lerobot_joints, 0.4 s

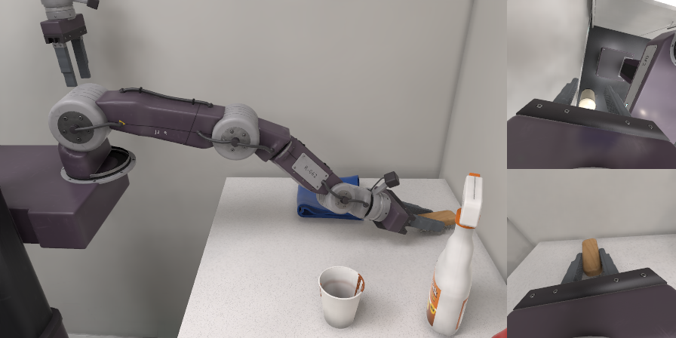R joints 85 92 44 -26 -24 -160, 171 -899 936, 26 -87 -41, -96 -28 0, 36. L joints -39 13 88 0 79 128, 330 -39 1242, 0 0 -100, -100 2 0, 59. Torso joints 780. Camera -630 -597 1529, 86 11 -49, 10 -99 -5
{"right_j1.pos": 84.8, "right_j2.pos": 92.0, "right_j3.pos": 44.2, "right_j4.pos": -26.0, "right_j5.pos": -23.7, "right_j6.pos": -160.3, "right_grip.pos": 32, "left_j1.pos": -39.4, "left_j2.pos": 12.9, "left_j3.pos": 87.8, "left_j4.pos": 0.2, "left_j5.pos": 79.2, "left_j6.pos": 127.9, "left_grip.pos": 54, "t1.pos": 780.0}

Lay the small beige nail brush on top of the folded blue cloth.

{"right_j1.pos": 85.1, "right_j2.pos": 78.5, "right_j3.pos": 67.9, "right_j4.pos": -19.2, "right_j5.pos": -33.3, "right_j6.pos": -168.3, "right_grip.pos": 28, "left_j1.pos": -39.4, "left_j2.pos": 12.9, "left_j3.pos": 87.8, "left_j4.pos": 0.3, "left_j5.pos": 79.2, "left_j6.pos": 127.9, "left_grip.pos": 54, "t1.pos": 780.0}
